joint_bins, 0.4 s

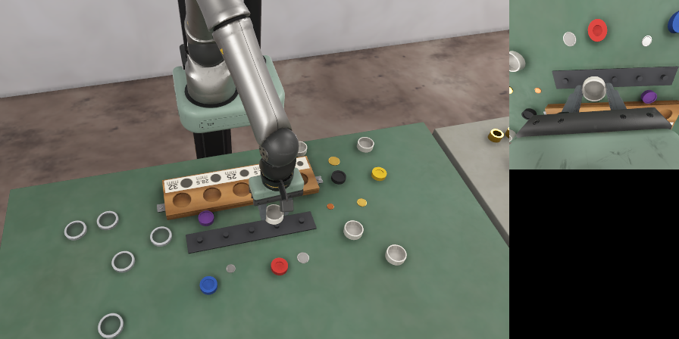R joints 7 30 20 108 -14 44 17, 526 73 83, 1 0 -100, 6 -100 0, 44. Torso joints 555. Base. Camera 1066 -98 919, -62 14 -77, 22 98 0

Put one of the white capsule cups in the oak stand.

162 100 128 175 138 107 96 80 128 128 128 128
